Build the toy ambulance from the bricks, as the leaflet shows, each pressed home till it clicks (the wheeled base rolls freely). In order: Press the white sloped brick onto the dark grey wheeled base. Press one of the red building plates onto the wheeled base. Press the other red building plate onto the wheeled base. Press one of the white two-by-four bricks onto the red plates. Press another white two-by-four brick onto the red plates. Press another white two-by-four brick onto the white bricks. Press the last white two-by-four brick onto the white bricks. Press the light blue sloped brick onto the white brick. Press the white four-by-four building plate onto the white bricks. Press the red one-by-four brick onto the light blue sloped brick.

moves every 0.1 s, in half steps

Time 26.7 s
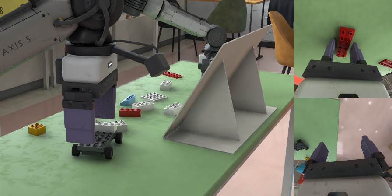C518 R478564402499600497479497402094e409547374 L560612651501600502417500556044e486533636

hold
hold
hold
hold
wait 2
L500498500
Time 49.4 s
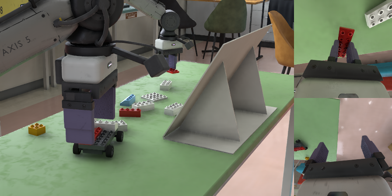C518 R478564402499600497479497402094e409547374 L520602672498600502417500445025e451515662

L470494388499516502500
L468494387499516502500
L468496387500514500500
L469496389498514499500
L471496390497516501500
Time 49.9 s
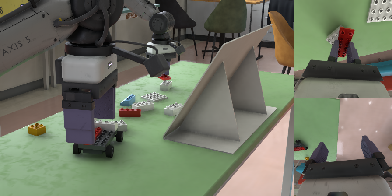C518 R478564402499600497479497402094e409547374 L512601642499600502410500457025e446511664

L471494390499516502500
L469494389500514500500
L468494387500514500500
L468492387499514502500
L471492388499516502500
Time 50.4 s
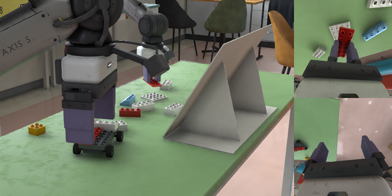C518 R478564402499600497479497402094e409547374 L504599613498600503405499469025e450514662

L471494388498516499500e543526482
L471496390498514499500e553526476
L472496391500514500500
L472496393499514502500
L472496393499516502500
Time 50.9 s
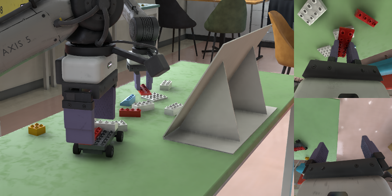C518 R478564402499600497479497402094e409547374 L497598587499600503402499481025e463522656

L470494392500516500500
L470492392500514500500
L470492392500514500500
L472492393500514500500
L470492392499516502500e573544410
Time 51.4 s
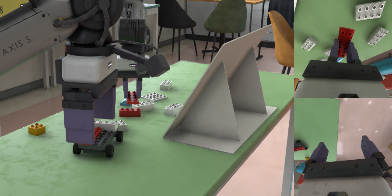C518 R478564402499600497479497402094e409547374 L488596556499600503400499495025e482536639

L471492390497516501500e571540401
L471490390498514499500
L470490392500514500500
L470492392500514500500
L471498390500516500500
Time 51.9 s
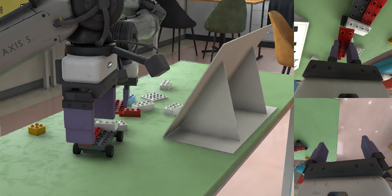C518 R478564402499600497479497402094e409547374 L481593528500600503400499509025e498546610

L474500392500514500500
L477500395500514500500
L479504411497512501500
L479510434498510499500
L487516461
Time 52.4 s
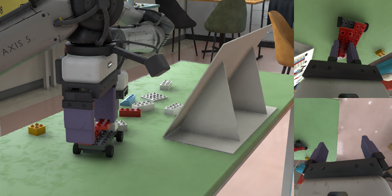C518 R478564402499600497479497402094e409547374 L475595505500600503402500520025e503552583

L493516481500502500500
L498514495
L500510500
hold
L499502502
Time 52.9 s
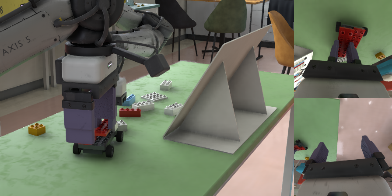C518 R478564402499600497479497402094e409547374 L474598504500600502402499520025e502554580

hold
hold
L499506502
L497512501
L497516501
L498518499
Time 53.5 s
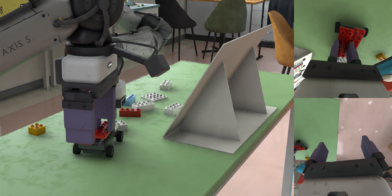C518 R478564402499600497479497402094e409547374 L474599504500600503402499520025e502555581

L499516502
L500510504
L501506507
L501506507
L500506504
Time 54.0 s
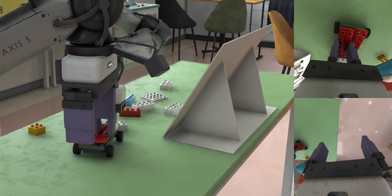C518 R478564402499600497479497402094e409547374 L474603505500600502402499520025e501556582

L500504504
L500504504
L500506504
L498506504
L495506502
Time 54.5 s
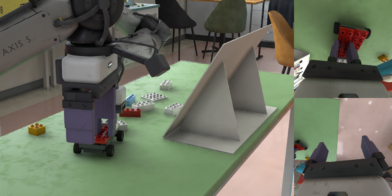C518 R478564402500600497479497402094e409547374 L474603506500600503402499520025e501556583

L491506500
L490508502
L493510501
L495510502
L497510501
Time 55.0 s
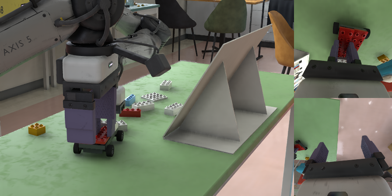C518 R478564402500600497479497402094e409547374 L474603506500600502402499520025e500557583

hold
hold
hold
L497510503500500500514
L497510503500500500507
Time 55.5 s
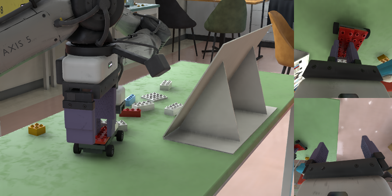C518 R478564402500600497479497402094e409547374 L474603506500600503402499520025e500557583

hold
hold
hold
hold
L496506500
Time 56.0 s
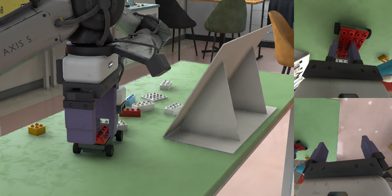C518 R478564402500600497479497402094e409547374 L474603506500600503402499520031e500557583

L496494500e506492496
L498488499
L500486500
hold
L500496500
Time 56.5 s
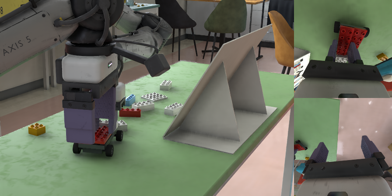C518 R478564402500600497479497402094e409547374 L474601506500600503402499520032e502555582

hold
L500500500500500500477
hold
hold
hold
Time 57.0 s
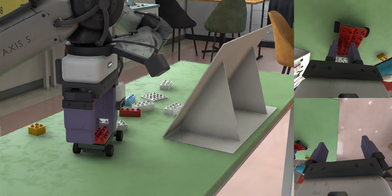C518 R478564402500600497479497402094e409547374 L474601506500600503402499520027e502555582

hold
hold
hold
hold
L500504500
L500508500
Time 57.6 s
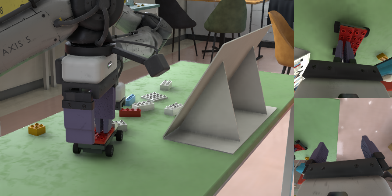C518 R478564402499600497479497402094e409547374 L474601506500600503402499520007e502555583

L500514500
L499518502
L499522502
L499530502
L499538502
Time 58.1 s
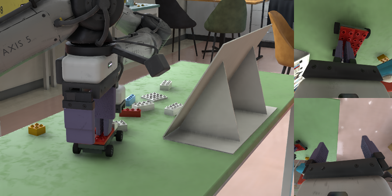C518 R478564402500600497479497402094e409547374 L474603506500600502402499520007e501556583

L499538502497500501500
L498540504496500500500
L499540506495500502500
hold
L498540504497498501500
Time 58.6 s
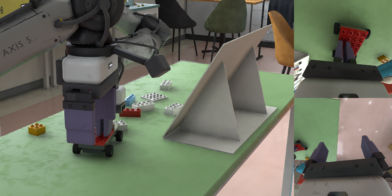C518 R478564402500600497479497402094e409547374 L474603506499600499402499520007e501556584

L499538502503498499500
L499538502512500497500
L500538504514500498500
L500538504
L501534507
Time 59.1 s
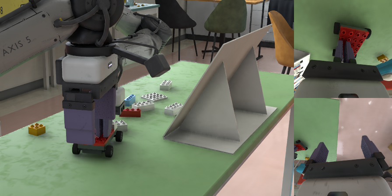C518 R478564402500600497479497402094e409547374 L474603505500600505402499520007e501556581

L500526509497498501500
L500518509496498500500
L501510507
L500508504500500500500
hold
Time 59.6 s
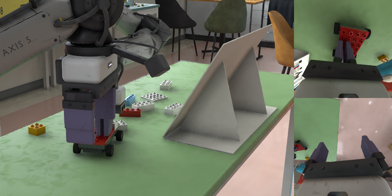C518 R478564402500600497479497402094e409547374 L474603506500600503402499520007e501556583

hold
L500506500
hold
L500506500
hold
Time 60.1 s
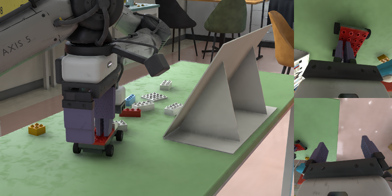C518 R478564402499600497479497402094e409547374 L474603506500600503402499520007e501556583

hold
L499502502
L499496502
L500484500
L500470500
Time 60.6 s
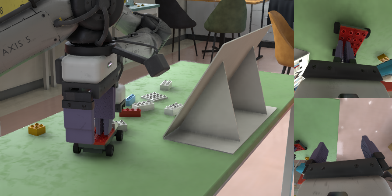C518 R478564402499600497479497402094e409547374 L474602506500600503402499520007e501556583

L501468498
L501474498
L500486500
hold
hold
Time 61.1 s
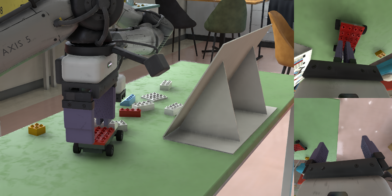C518 R478564402499600497479497402094e409547374 L474596506500600502402499520007e503553582

hold
hold
hold
L501502498
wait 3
R500500500
R500494500e500492500 Le500492500
R500488500e500486500 Le497488501
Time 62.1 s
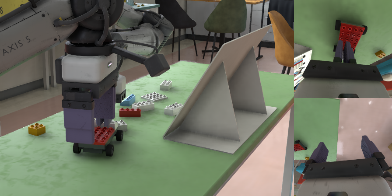C518 R478563402499600497479497402094e409546374 L474597506500600503402499520007e503553582

R500482500e500480500 L500502500e495488502
R500476500e500476500 Le492488503
R500470500e500470500 Le492482503
R500466500e500464500 Le490478502
R500464500e500462500 Le489478504
